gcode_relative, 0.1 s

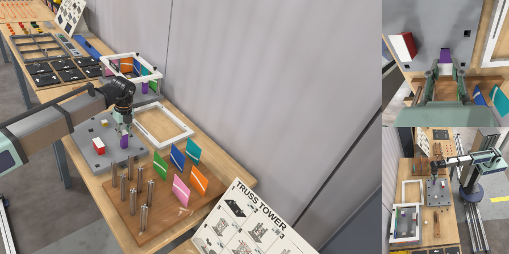R 97 -702 77, 0 0 -100, -20 -98 0, 27. Base. Camera -575 -186 805, 44 -66 -61, -75 -64 15

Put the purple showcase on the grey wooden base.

G91 G1 X0.0 Y0.1 Z-2.8 A0.0 B0.0 C0.0 S18.7
